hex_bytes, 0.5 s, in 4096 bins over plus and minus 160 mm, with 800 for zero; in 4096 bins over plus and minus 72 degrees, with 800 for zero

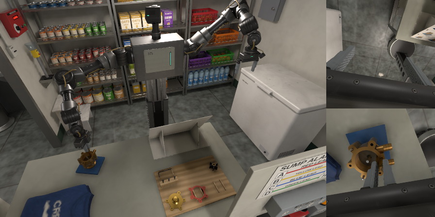R -522 888 701, 0 100 0, 10 0 99, 12. L 519 542 1040, 0 100 0, -97 0 -24, 110. Base. Camera 1023, -2 63 78, 100 4 0

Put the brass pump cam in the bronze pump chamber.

8047F8896800800800FEE800800800800800800000800800800
